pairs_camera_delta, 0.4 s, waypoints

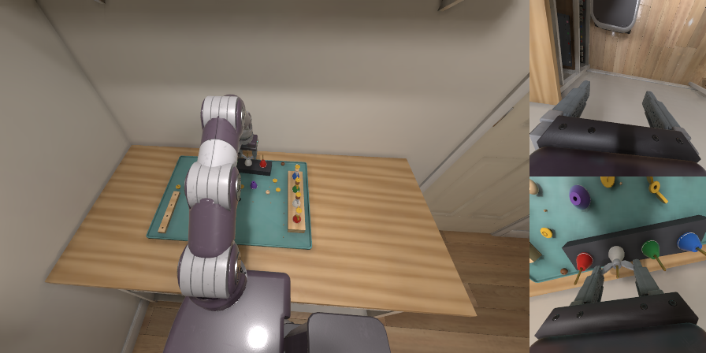R -74 -97 953, 3 43 90, -99 -12 9, 53. L -468 420 326, 0 61 79, -7 79 -61, 94. Base. Head -86 52. Camera 1590, 0 -61 -79

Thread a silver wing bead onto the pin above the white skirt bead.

R: position x=+0 y=+1 z=+2 grip=+15 | L: position x=+0 y=+0 z=+0 | base forward=+0 left=+0 turn_left=+0.0 | head pan=+0.1 tilt=+0.0
